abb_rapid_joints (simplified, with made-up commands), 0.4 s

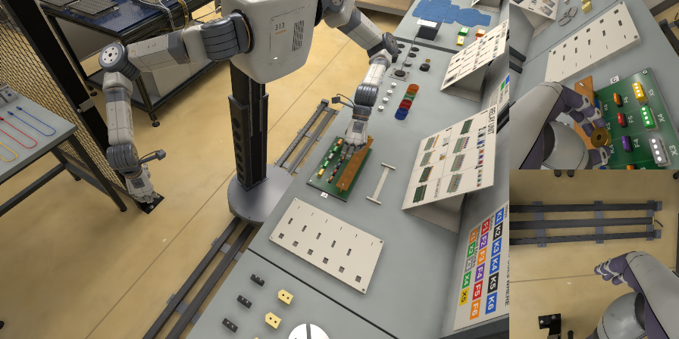R joints 107 134 -129 102 71 -75 -4, 62 -582 102, -66 24 -71, 67 -24 -71, 96, tips 15 -12 123, 21 106 124, 4 106 125, -13 107 122, -28 104 102. L joints 33 49 -67 120 42 -51 13, 408 89 107, 0 -2 -100, -58 82 -2, 18, tips 15 -29 124, 24 -63 125, 6 -61 125, -10 -43 56, -22 -42 51. Torso joints 820. Base. Camera 786 -628 910, -51 37 -78, 60 80 -2
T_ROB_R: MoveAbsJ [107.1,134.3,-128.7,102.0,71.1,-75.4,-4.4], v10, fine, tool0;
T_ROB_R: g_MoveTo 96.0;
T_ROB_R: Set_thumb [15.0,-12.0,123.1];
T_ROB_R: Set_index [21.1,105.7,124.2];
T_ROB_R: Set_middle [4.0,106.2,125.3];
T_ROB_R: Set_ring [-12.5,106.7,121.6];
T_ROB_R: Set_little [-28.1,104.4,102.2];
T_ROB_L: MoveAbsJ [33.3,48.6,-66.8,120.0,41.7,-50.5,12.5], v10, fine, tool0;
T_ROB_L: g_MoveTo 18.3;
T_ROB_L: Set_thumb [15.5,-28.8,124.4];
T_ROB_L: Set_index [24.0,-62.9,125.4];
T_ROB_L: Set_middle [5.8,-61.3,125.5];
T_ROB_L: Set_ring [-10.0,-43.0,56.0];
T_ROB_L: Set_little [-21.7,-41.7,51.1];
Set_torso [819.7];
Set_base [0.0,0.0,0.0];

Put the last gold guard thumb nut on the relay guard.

T_ROB_R: MoveAbsJ [107.1,134.3,-128.7,102.0,71.2,-75.4,-4.5], v10, fine, tool0;
T_ROB_R: Set_thumb [14.9,-11.9,123.1];
T_ROB_L: MoveAbsJ [29.5,25.4,-60.9,111.0,12.5,-73.2,44.6], v300, fine, tool0;
T_ROB_L: g_MoveTo 3.1;
T_ROB_L: Set_thumb [16.2,-40.7,121.3];
T_ROB_L: Set_index [23.0,-57.0,123.7];
T_ROB_L: Set_middle [5.7,-55.5,123.4];
T_ROB_L: Set_ring [-9.9,-42.6,55.9];
T_ROB_L: Set_little [-21.1,-41.0,51.6];
